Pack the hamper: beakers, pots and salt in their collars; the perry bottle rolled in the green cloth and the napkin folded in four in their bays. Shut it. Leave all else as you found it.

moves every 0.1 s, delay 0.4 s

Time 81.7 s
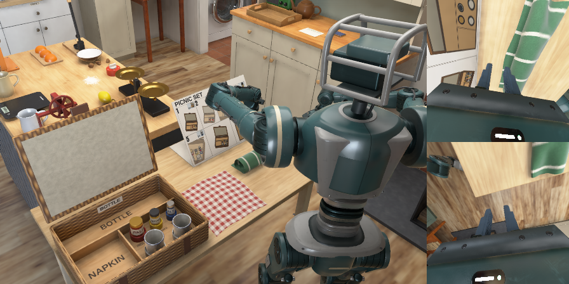C536 R618747587500600500439500579026e682675551 L547753602500600500561500421026e508668545

hold
L510500488
L520500475
L526502466
L530505462
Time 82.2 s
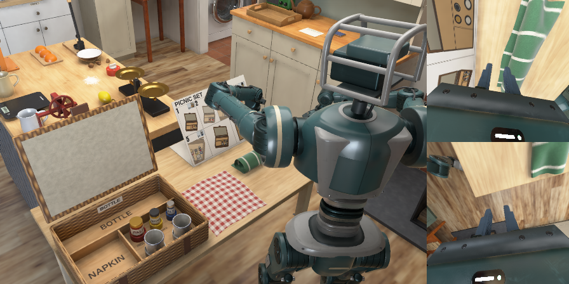C536 R618747587500600500439500579026e682675551 L547753602500600500561500421026e508668545

L526508467e503498502
L520513476
L510520488
L500525499
R500500500 L488516514
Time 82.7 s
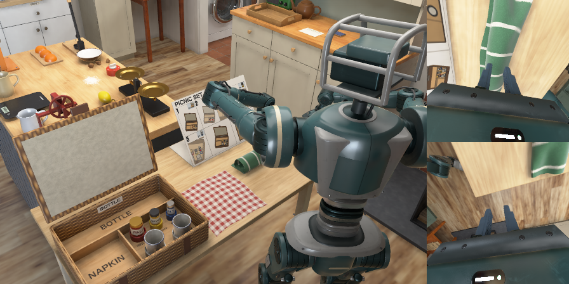C536 R618747587500600500439500579026e682675551 L559754586500600500561501421026e506667544

L480504525
L475504529
L475506530
L474506530e506506502
L476504529
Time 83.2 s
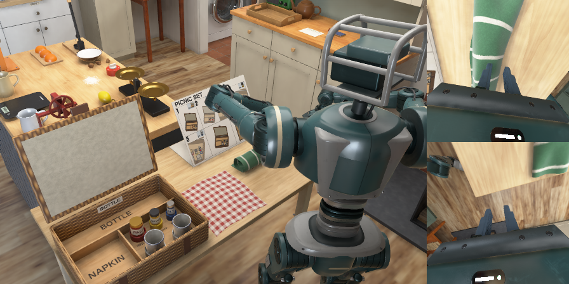C536 R618747587500600500439500579026e682675551 L560762586500600501561501421025e509670545

L474506530
L476504527
L485494517
L495482505
L504480496
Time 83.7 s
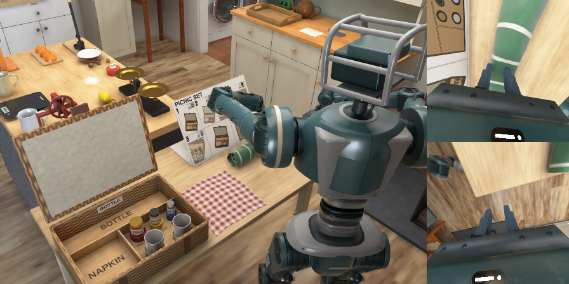C536 R618747587500600500439500579026e682675551 L547761602500600500561500421026e511673546

L510487487
L513491484e491488497
L512492485e493489498
L508495490e496492498
L502498497
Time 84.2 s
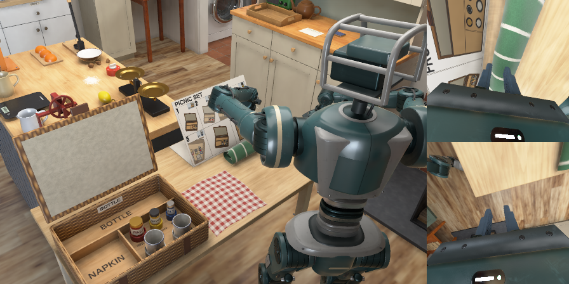C536 R618747587500600500439500579026e682675551 L543756606500600500561500421026e511672546

hold
hold
hold
L500500500500500500540
L499504500500499500540
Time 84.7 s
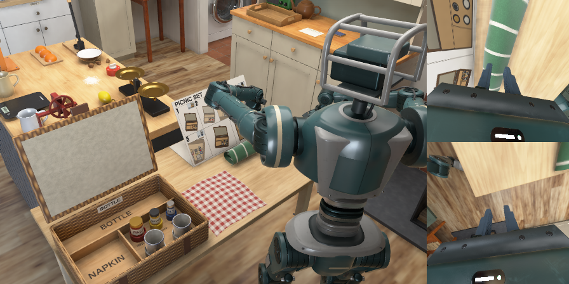C536 R618747587500600500439500579026e682675551 L547753601500600500561500421026e508667545

L497508499500499500540
L497509499500499500540
L496509499500499500540
L497509499500499500535
L497511499
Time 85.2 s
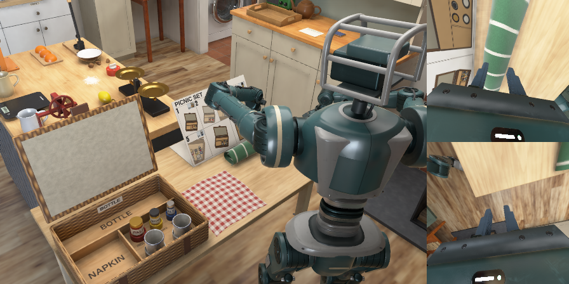C536 R618747587500600500439500579026e682675551 L547754601500600500562500421045e508668545

L498517500
L499524500
L499529500
L500528500
L500517500
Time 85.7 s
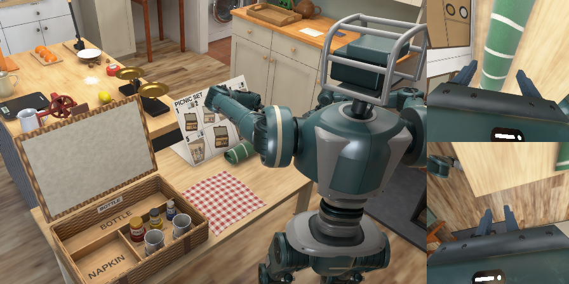C536 R618747587500600500439500579026e682675551 L545760601500600500563500422090e508671545

L500505500
hold
L500500500
L500500500500500500460
L500500500500500500460
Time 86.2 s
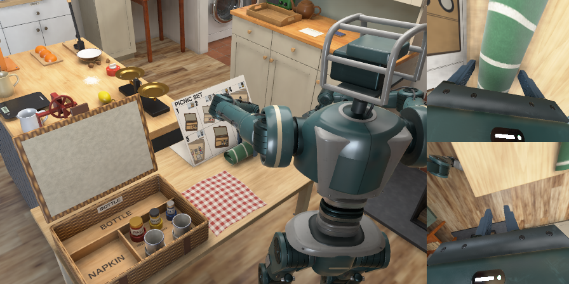C536 R618747587500600500439500579026e682675551 L545772601500600500563500422094e512679545

L500500500500500500460
L500500500500499500460
L500500500500500500490
L500500500500500500490
L500500500500500500490
L500500500500500500490
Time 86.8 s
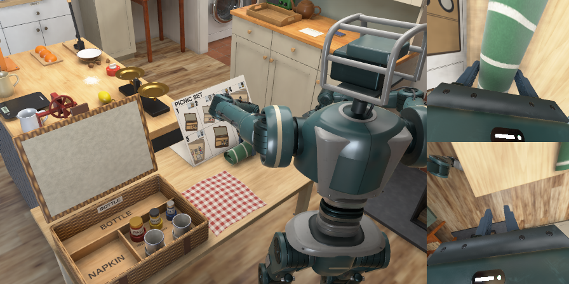C536 R618747587500600500439500579026e682675551 L545772601500600500563500422070e512679545

L501498499500500500490
L502485497500500500490e494487500
L502471494500500500490e487476498
L493462485
L481461475
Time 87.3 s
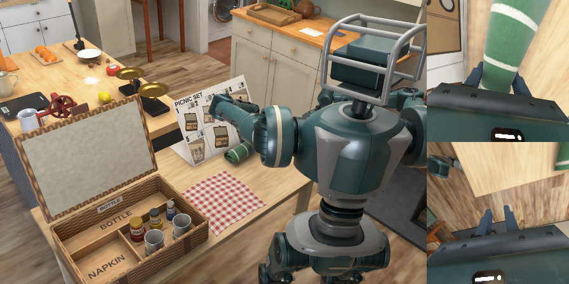C536 R618747587500600500439500579026e682675551 L545772601500600500563500422056e512679545

L468466469501500501500
L459472465
Re500500500 L457475462501500501500e457482459
L457475462e461485455
L457475462500500501500e465489451
